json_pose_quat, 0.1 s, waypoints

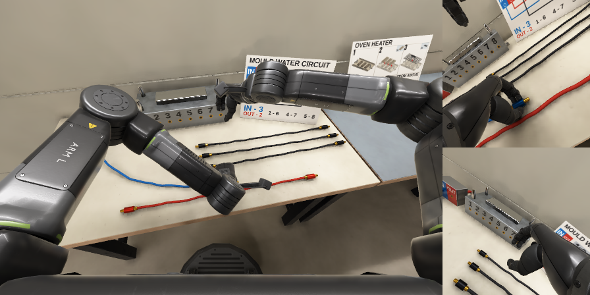R 512 -10 204, 6 24 -97, 93 34 14, 34, tips 14 23 125, 24 71 125, 6 72 125, -10 40 66, -21 39 60. L 352 -33 15, 8 -10 -99, -99 -12 -7, 13, tips 15 -33 124, 23 -61 125, 6 -61 125, -10 -41 64, -21 -39 58. Base. Head 0 52. Camera 69 -1 590, 61 0 -79, 0 -100 0
{"right": {"position": [0.512, -0.010, 0.204], "rotation": [0.041, -0.563, -0.817, -0.116], "gripper": 0.034, "thumb": [0.014, 0.023, 0.125], "index": [0.024, 0.071, 0.125], "middle": [0.006, 0.072, 0.125], "ring": [-0.010, 0.040, 0.066], "little": [-0.021, 0.039, 0.060]}, "left": {"position": [0.352, -0.033, 0.015], "rotation": [0.010, 0.746, -0.662, 0.064], "gripper": 0.013, "thumb": [0.015, -0.033, 0.124], "index": [0.023, -0.061, 0.125], "middle": [0.006, -0.061, 0.125], "ring": [-0.010, -0.041, 0.064], "little": [-0.021, -0.039, 0.058]}, "base": [0.000, 0.000, 0.000], "head": [-0.001, 0.909]}

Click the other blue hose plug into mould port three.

{"right": {"rotation": [0.043, -0.563, -0.817, -0.118], "thumb": [0.015, 0.023, 0.125], "index": [0.024, 0.072, 0.126], "middle": [0.006, 0.071, 0.126]}, "left": {"rotation": [0.008, 0.745, -0.665, 0.062], "gripper": 0.001, "thumb": [0.019, -0.067, 0.108], "index": [0.020, -0.044, 0.118], "middle": [0.005, -0.045, 0.117], "ring": [-0.010, -0.041, 0.061], "little": [-0.020, -0.039, 0.055]}, "base": [0.000, 0.000, -0.001], "head": [0.007, 0.899]}
